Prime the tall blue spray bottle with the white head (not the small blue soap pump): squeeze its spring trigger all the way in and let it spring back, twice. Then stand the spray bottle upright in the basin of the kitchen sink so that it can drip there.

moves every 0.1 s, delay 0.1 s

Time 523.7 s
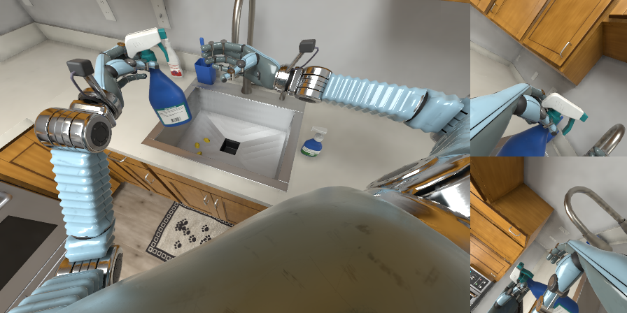C558 R488559355409500458458500591108t516522626i525655628m507655628r489656623l472654604e607555298 L447558354575522563563505423026t516432627i525389628m507391628r489393622l472394606e428605244

hold
R497500496500502500500
R493499492500503500500
R488499488500504500500
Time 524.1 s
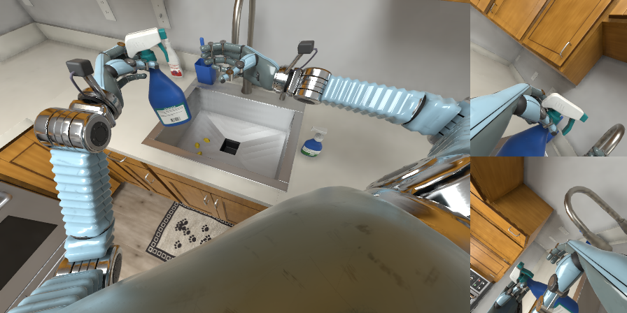C558 R487560355408500460460501592108t516522626i525655628m507655628r489656623l472654604e607556298 L447558354575522562563505422026t516432627i525389628m507391628r489393622l472394606e428605244

R483500486500505500500
R478499484501505501500e483539497
R474499484501505501500 Li498517495m499511496r500504499
R473499487
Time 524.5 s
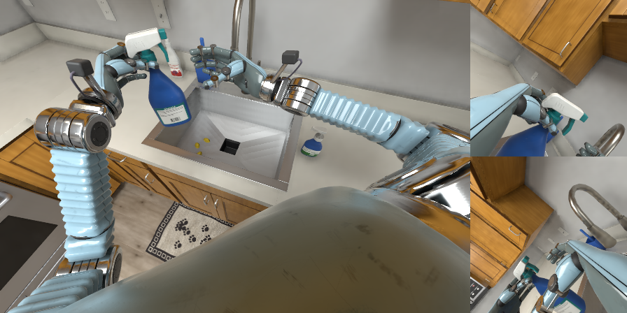C558 R479559349406500467467500594108t516522626i525655628m507655628r489656623l472654604e602570296 L447558354575522562563505423026t516432627i525389628m507391628r489393622l472394606e428605244

R474500489
R477501491
R480501492
R483500493
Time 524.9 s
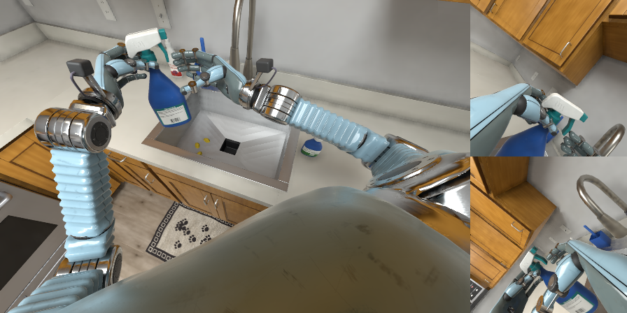C558 R468560345405500468468500595108t516522626i525655628m507655628r489656623l472654604e592582299 L447558354575522562563505423026t516432627i525389628m506392627r489393622l472394606e428605244

R485500494
R486500494
R488499494500499500500
R491499494i500497501
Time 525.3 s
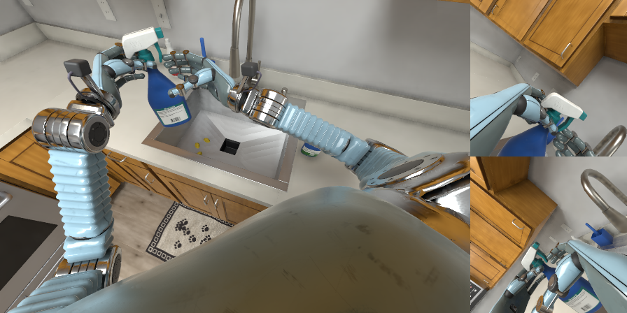C558 R462560343405500470470500595108t516522626i524657626m507655628r489656623l472654604e585588300 L446557354575522563564505423026t517432627i525389627m506391627r489393622l472394606e428605244

R494499495
Ri501496502
hold
R497498497i501495503
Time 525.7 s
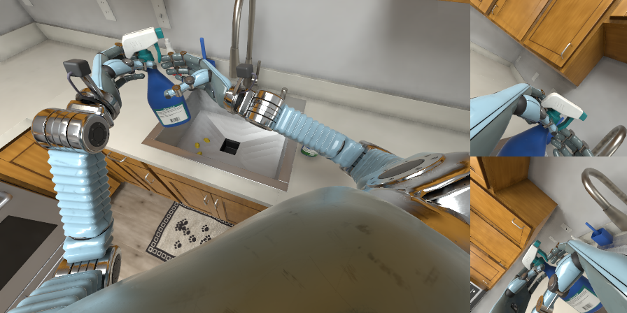C558 R461560343404500471471500596108t516522626i524657626m507655628r489656623l472654604e582590300 L446557354575522563564505423026t517432627i525389627m506391627r489393622l472394606e428605244

hold
Ri501495503
Ri501495503
R501498498i501494503
R506498500501496500500e514484506
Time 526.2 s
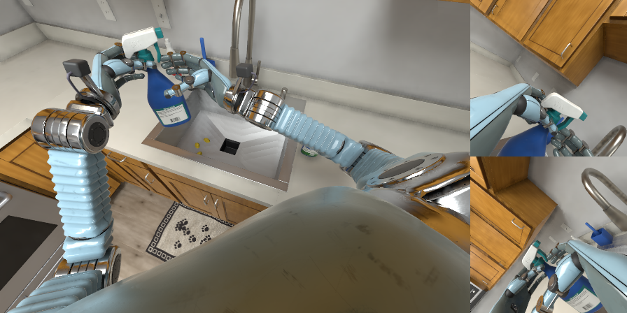C558 R461560343404500471471500596108t516522626i525657627m507655628r489656623l472654604e582590300 L446557354575522563564505423026t517432627i525389627m506391627r489393622l472394606e428605244

R513497503501495500500e522476506
R518497505500495500500e525473503
R518497506500495500500
R516497505
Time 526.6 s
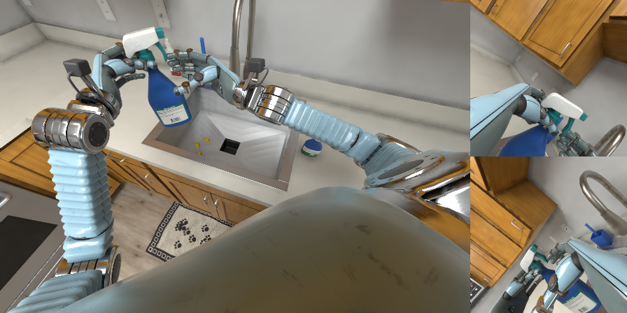C558 R467560345405500467467500595108t516522626i525654628m507655628r489656623l472654604e590582300 L447557354575521562563505423026t516432627i525389628m506392627r489393622l472394606e428605244

R511499504i500501500
Ri499503498
R498500499i499504498
R494500497
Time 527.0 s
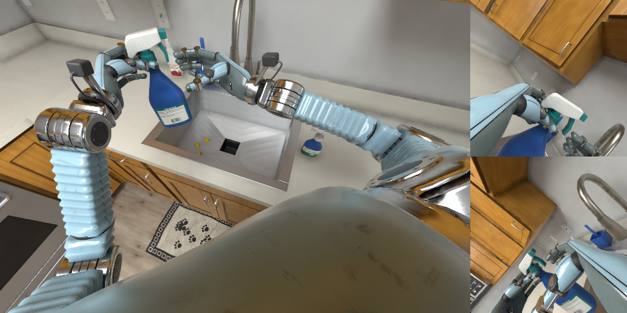C558 R471559347406500465465500594108t516522626i525653629m507655628r489656623l472654604e595576300 L447558354575522562563505422026t516432627i525389628m506392627r489394622l472394606e428605244

R490500495
R486500493
R483500492
R483501492500499500500
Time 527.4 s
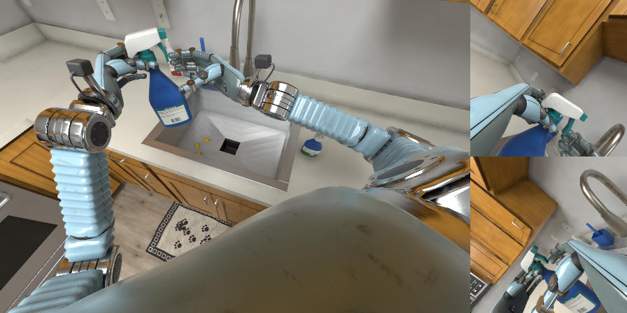C558 R467560345406500465465500594108t516522626i525656627m507655628r489656623l472654604e591580302 L447558354575522563563505423026t516432627i525389628m506392627r489394622l472394606e428605244

R486500493
R490499494i500498501
R493499495
Ri501497502
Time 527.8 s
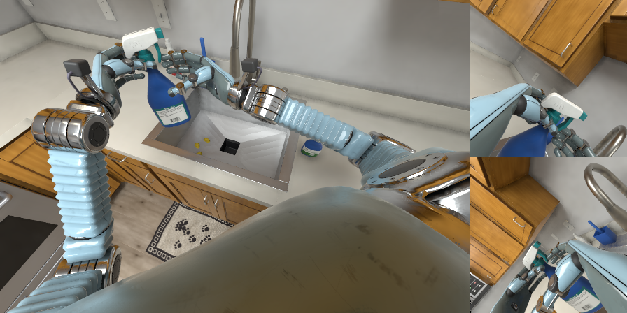C558 R462560343406500466466500594108t516522626i524657626m507655628r489656623l472654604e585585302 L446558354574522563564505423026t517432627i525389627m506391627r489394622l472394606e428605244

hold
Ri501496503
R498499496
R501499498i500496502
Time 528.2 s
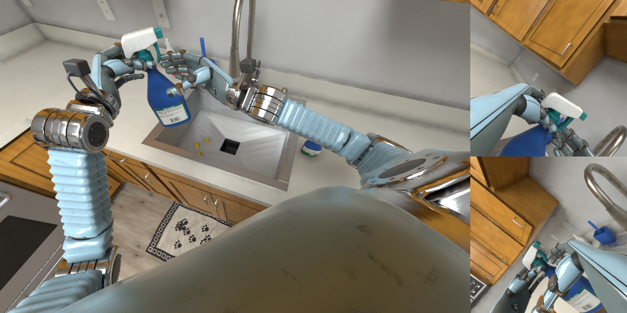C558 R462560343406500466466501594108t516522626i525657627m507655628r489656623l472654604e585585302 L446557354574522563564505423026t517432627i525389627m506391627r489394622l472394606e428605244

R506498500i500495502
R515498503
R523497505
R529497508
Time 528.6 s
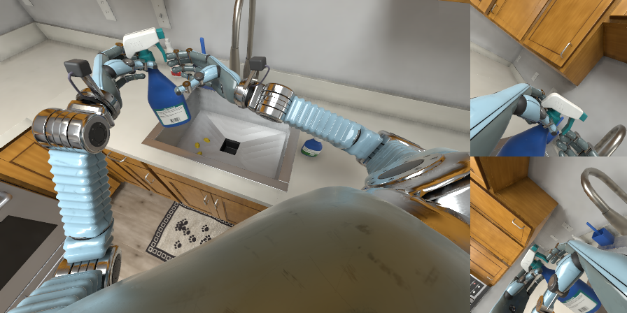C558 R467560345406500465465501594108t516522626i525655628m507655628r489656623l472654604e589582301 L447558354575522563563505423026t516432627i525389628m506392627r489394622l472394606e428605244

R534497511501500500500i500499500
R541499512500503500500i500502499 L504499499500501500500
R546500512500506500500i500503499 L509499498500503500500
R551500511500510500500 L520500497500505501500
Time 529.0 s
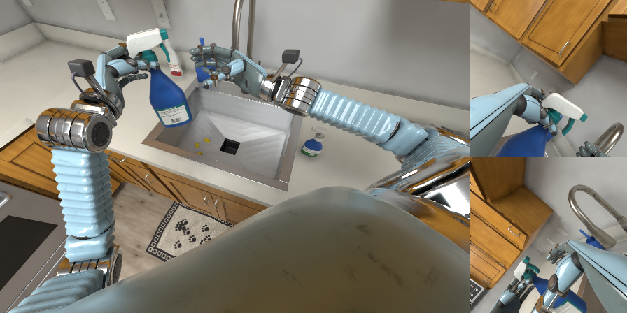C558 R483559350405500468468500595108t516522626i525653628m507655628r489656623l472654604e602571296 L448558354576522561562505422026t516432627i525389628m506392627r489394622l472394606e428605244

R554501511500514501500 L530502498500508501500
R555502511501516501500e516505456 L539505498500510501500m500511495r500503500
R555503511500516500500e512505457 L545506498500512501500
R555502511500516501500e508507459 L548508500500513501500e502498506
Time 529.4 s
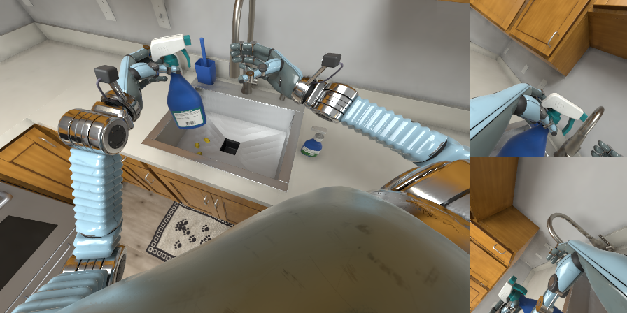C558 R507560357401501488488500599108t516522626i525655628m507655628r489656623l472654604e612569279 L463560354583523551551506414026t516432627i525389628m506392627r489394622l472394606e430605244

R555502511500517501500e505509461 L548509501499513501500e496495509
R555503511500517501500e502509464 L547510503499512502500e494493512
R555503511500517500500 L546512504500512502500e499494513
R555503511500517500500 L545514506500512501500e498492515
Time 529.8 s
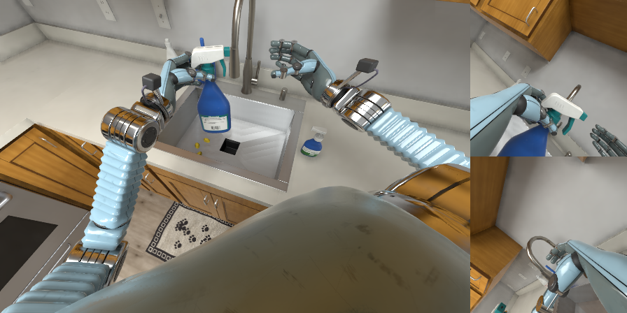C558 R531561363401500513513500599108t516522626i525655628m507655628r489656623l472654604e615571262 L485566354590526534534506406026t517432627i525389628m506392627r489394622l472394606e430604248

R555502511500517501500 L545515507499511501500e496488518
R553503511500517501500 L544515509499511501500e500488520
R549503510501515500500 L544516510500511501500e500485524
R538502508500512500500 L543518511500510502500e502485525
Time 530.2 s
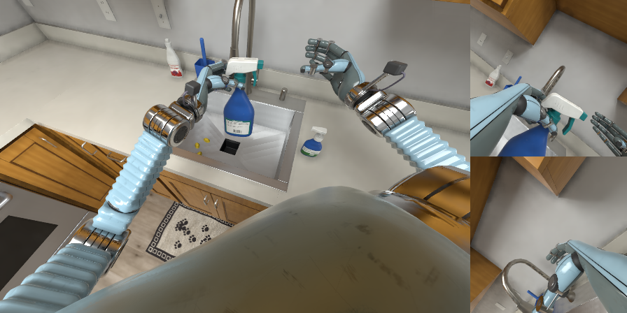C558 R554562370407500536536500593108t516522626i525655628m507655628r489656623l472654604e614574251 L506573357595527517516506402026t517432627i525389628m506392627r489394622l472394606e430600256

R525501505500508501500 L540520511499509502500e509487523
R512500502500504501500 L534523510499508501500e511490518
L527527508500506501500e510493513
L516534505500503501500
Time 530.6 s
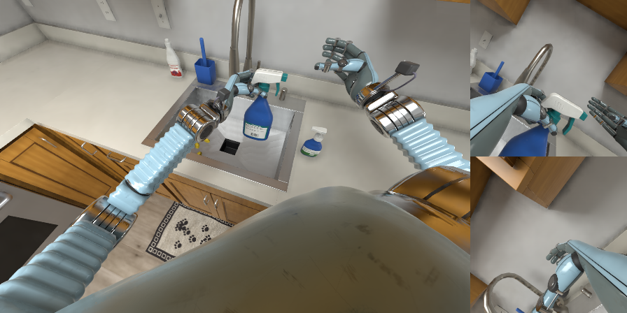C558 R564563372411500545545501589108t516522626i525655628m507655628r489656623l472654604e612576249 L523584361595529504502506400026t517432627i525389627m506392627r489394622l472394606e433594265

L508539502500502500500t502480496i498518495r500503500
L502542500
L499543500
L498544500
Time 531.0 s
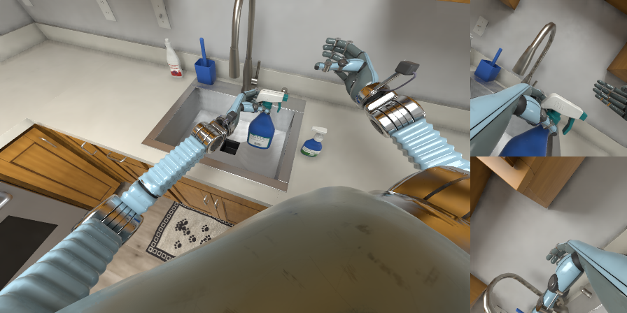C558 R564563372411500545545501589108t516522626i525655628m507655628r489656623l472654604e612576249 L527602362596529501499506400025t516433628i524390627m506392626r489394623l472394606e436595266

L499543500
L499538500
L499532499
L499525499
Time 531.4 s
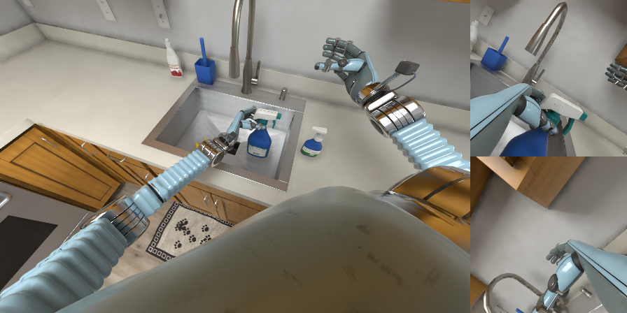C558 R564563372411500545545501589108t516522626i525655628m507655628r489656623l472654604e612577248 L527621362596529501499506400025t516433629i524391627m506393626r489395623l472394606e439596266

L499519499
L499513500
L499509500
L499505499
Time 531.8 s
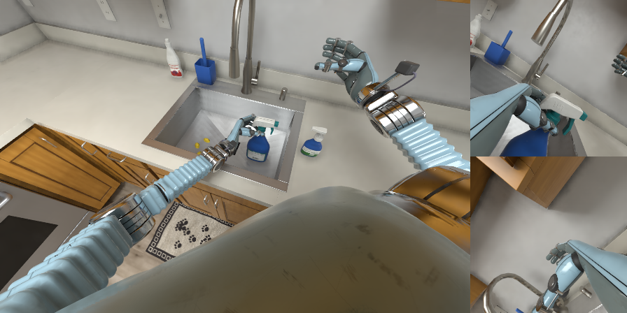C558 R564563372411500545545501589108t516522626i525655628m507655628r489656623l472654604e612577248 L527630362596529501499506400025t516433629i524391627m506393626r489395623l472394606e442595267

L499503499
hold
hold
hold
hold
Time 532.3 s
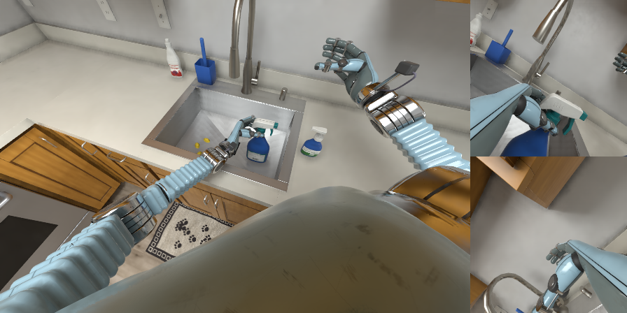C558 R564563372411500545545501589108t516522626i525655628m507655628r489656623l472654604e612577249 L527631362596530501499506400025t516433629i524391627m506393626r489395623l472394606e443595268

Li499515496m500509498r500503500
R499499499
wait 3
L501501500t501490498i500508499m500505499r500502500
Lt499500500i500501500m500501500r500501500
Lt500504498i500498500m500498500r500498500l500498500
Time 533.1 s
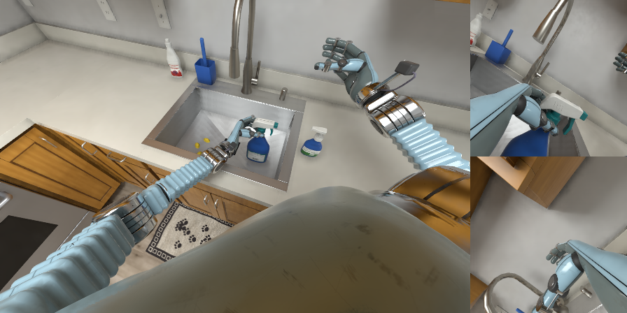C558 R564562372411500545545500589108t516522626i525655628m507655628r489656623l472654604e612577249 L527631363596529501499506400026t516434629i524391627m507393626r489395623l472394606e443595268

L500500499t500500498i499496500m500496500r500495500l500495500
Lt501504498i500489500m500489500r500484500l500484500
Lt501517499i500477500m500478501r500472499l500474501
Lt500527500i501471500m500471500r500466499l500466500
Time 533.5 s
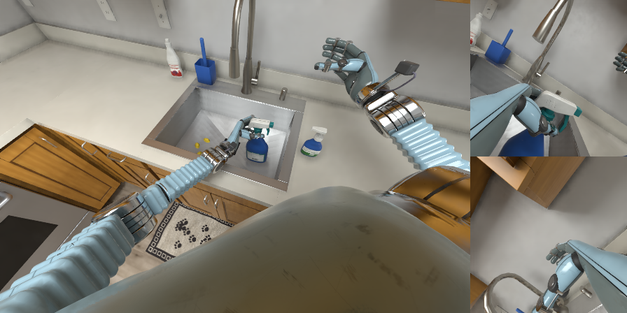C558 R564562372411500545545500589108t516522626i525655628m507655628r489656623l472654604e612577249 L527631363596530501499506400037t516437628i524382627m507385626r489384623l472383607e443595268

Lt500529499i501467500m500467500r500468500l499463493
Lt500523498m500478499r500481499l500479495
Lt500517498m500485500r500490499
Lt500512498r500495499
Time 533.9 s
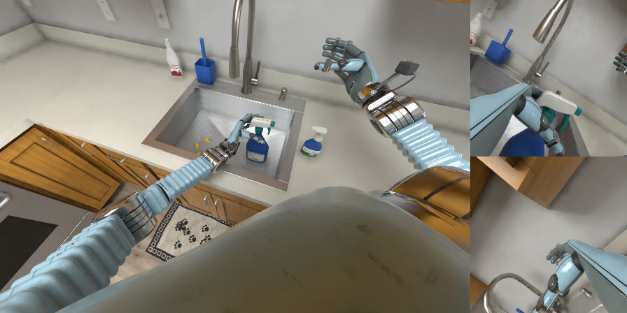C558 R564562372411500545545501589108t516522626i525655628m507655628r489656623l472654604e612577249 L527631363596530501499506400106t516470628i525346627m507349627r489348623l471343602e443595268

hold
hold
hold
hold
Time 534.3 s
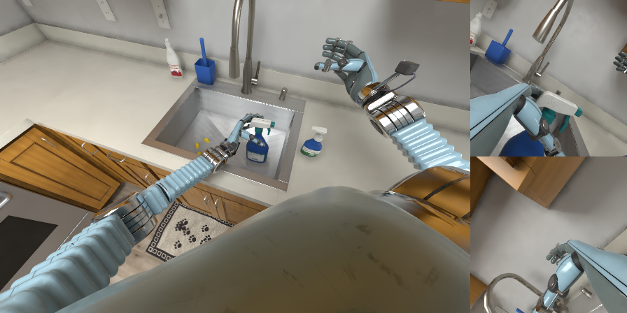C558 R564562372411500545545500589108t516522626i525655628m507655628r489656623l472654604e612577249 L527631363596530501499506400108t516479627i525345627m507345627r489344622l472346604e443595268

hold
hold
hold
hold
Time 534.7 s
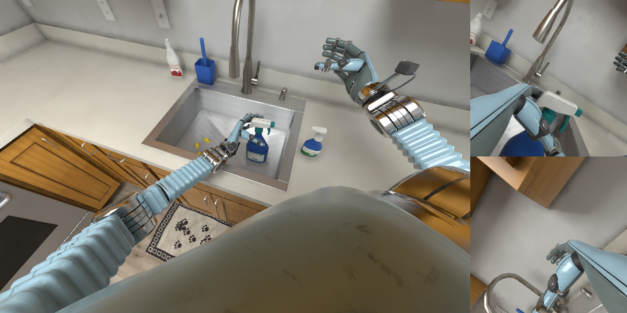C558 R564562372411500545545500589108t516522626i525655628m507655628r489656623l472654604e612577249 L527631363596530501499506400108t516479627i525345627m507345627r489344622l472346604e443595268

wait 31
L498498499
L496496498
L491491496
L487485493
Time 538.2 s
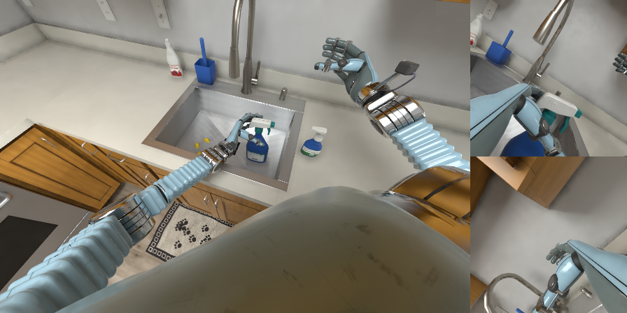C558 R564562372411500545545501589108t516522626i525655628m507655628r489656623l472654604e612577249 L525630362595530501500506400108t516479627i525345627m507345627r489344622l472346604e442595267

L483480491
L480474490500500500500
L479469490
L480465490
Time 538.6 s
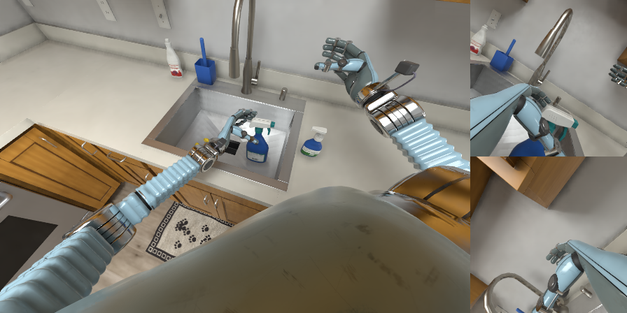C558 R564562372411500545545500589108t516522626i525655628m507655628r489656623l472654604e612577249 L518620358595530502500505400108t516479627i525345627m507345627r489344622l472346604e432597262

L482461491
L483458492
L481458496
L478461500
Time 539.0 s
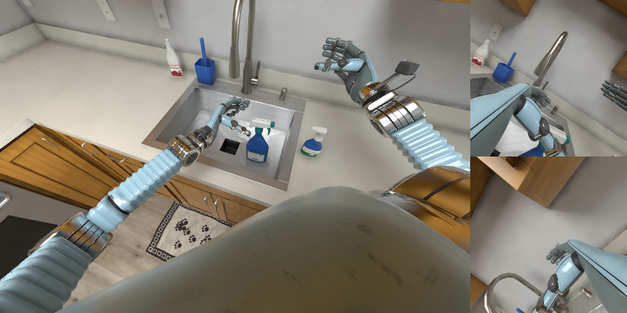C558 R564562372411500545545500589108t516522626i525655628m507655628r489656623l472654604e612577249 L509603355595531502500505400108t516479626i525345627m507345627r489344622l472346604e421595257

L473467506
L467473512
L466478515
L469482515
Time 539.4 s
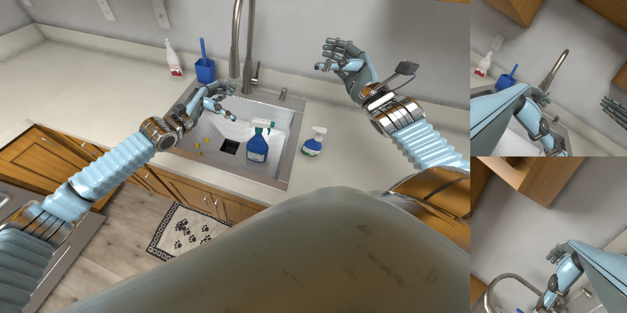C558 R564562372411500545545500589108t516522626i525655628m507655628r489656623l472654604e612577249 L496589358595530502500506400108t516479626i525345627m507345627r489344622l472346604e409583259

L475487512
R500500499 L483491508
L491495504
L496498502
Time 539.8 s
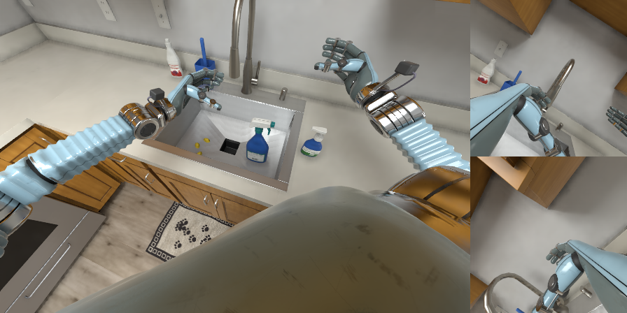C558 R564562372411500545545500589108t516522626i525655628m507655628r489656623l472654604e612577249 L487584363595530501500506400108t516479626i525345627m507345627r489344622l472346604e400567264

hold
hold
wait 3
L501501500
Lt500500499
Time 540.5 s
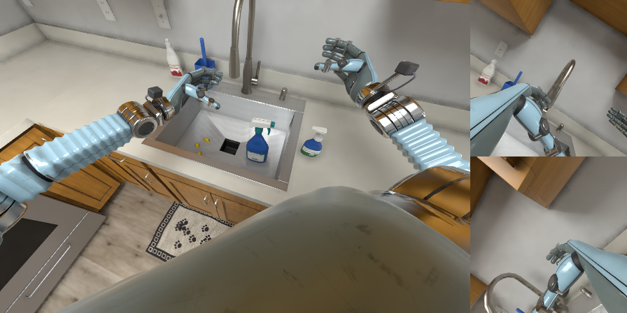C558 R564562372411500545545500589108t516522626i525655628m507655628r489656623l472654604e612577249 L486584363595530501500506400108t516479626i525345627m507345627r489344622l472346604e400565264

hold
Lt500498500
hold
hold
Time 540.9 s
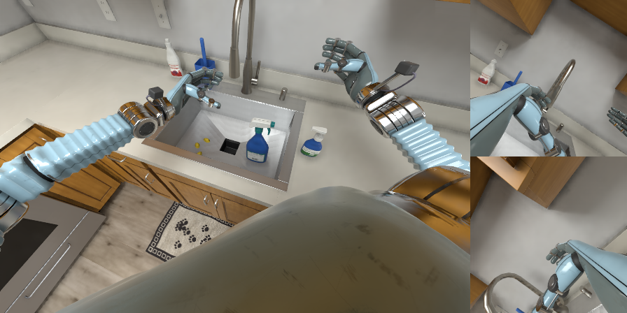C558 R564562372411500545545500589108t516522626i525655628m507655628r489656623l472654604e612577249 L487584363595530501500506400108t517476627i525345627m507345627r489344622l472346604e400566265

hold
hold
hold
hold
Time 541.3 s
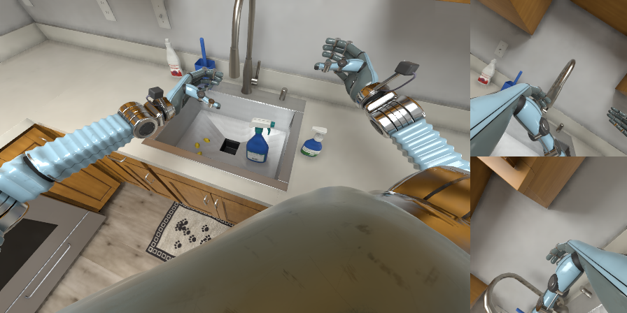C558 R564562372411500545545500589108t516522626i525655628m507655628r489656623l472654604e612577249 L487584363595530501500506400108t516477626i525345627m507345627r489344622l472346604e400566264

done
